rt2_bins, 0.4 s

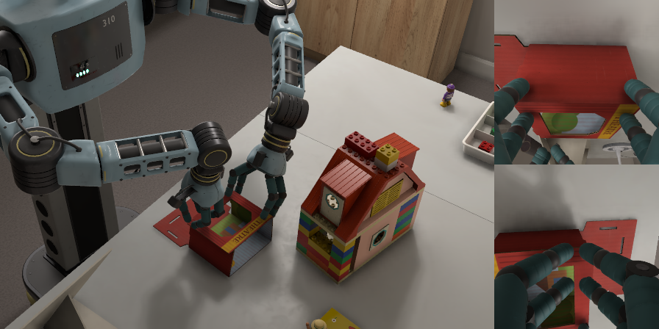R 468 -48 112, -17 -1 -99, -99 0 17, 4, tips 19 -10 131, 19 10 131, -19 10 131, -19 -10 131. L 506 81 87, 1 -51 -86, 100 1 0, 84, tips 18 50 131, 19 -50 131, -19 -50 131, -19 51 131. Base. Camera 1145 -694 1111, -48 56 -67, 75 67 3

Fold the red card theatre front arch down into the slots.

0 129 128 115 128 163 126 246 128 128 128 128 128 128 128 128 128 128 128 128 128 128 128 128 128 128 62 128 128 128 128 128 128 128 128 128 128 127 128 128 128 128
